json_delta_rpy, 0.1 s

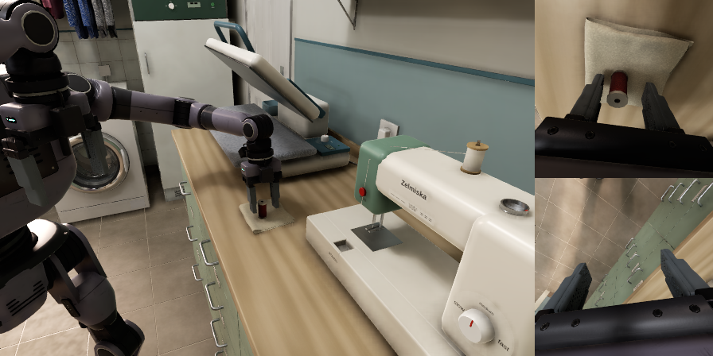R 342 6 282, 0 0 -100, 0 100 0, 94. L 474 406 37, 12 -11 -99, 70 72 0, 52. Camera 794 -276 511, -37 81 -46, 91 41 -1

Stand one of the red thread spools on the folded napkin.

{"left": {"position": {"x": -2.7, "y": 1.3, "z": 17.1}}}
